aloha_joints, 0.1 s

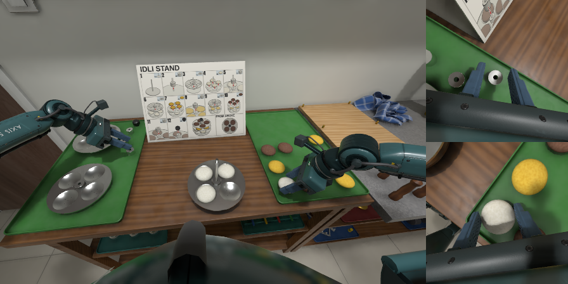R joints 101 83 -123 129 -102 48 -3, 367 -270 38, 26 32 -91, 77 -64 0, 55. L joints 75 52 -84 71 -63 60 -63, 581 263 60, 21 -58 -79, -94 -34 0, 39. Torso joints 328. Base. Camera 111 -9 481, 72 -8 -69, -11 -99 0
[1.312, 0.905, -1.472, 1.232, -1.100, 1.046, -1.097, 0.35, 1.766, 1.440, -2.145, 2.250, -1.774, 0.840, -0.052, 0.50, 0.328, 0.000, 0.000, 0.000]

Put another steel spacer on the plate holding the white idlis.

[1.312, 0.904, -1.472, 1.232, -1.100, 1.046, -1.097, 0.35, 1.811, 1.466, -2.092, 2.273, -1.705, 0.921, -0.072, 0.48, 0.328, 0.000, 0.000, 0.000]
